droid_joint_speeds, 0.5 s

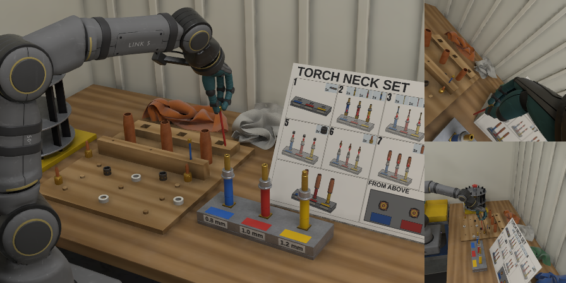R joints 28 1 4 98 19 48 -32, 486 -129 231, 0 0 -100, 100 0 0, 2, tips 13 31 105, 18 47 104, 4 44 103. Torso joints 470. Base. Camera -610 -789 792, 76 47 -45, 51 -86 -5

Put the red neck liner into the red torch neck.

[0.25, 0.21, -0.21, -0.38, 0.23, 0.34, -0.43, 1.00, 0.000, 0.000, 0.000, 0.000, 0.000, 0.000, 0.000, 0.000, 0.000, 0.000, 0.000, 0.000, 0.000]
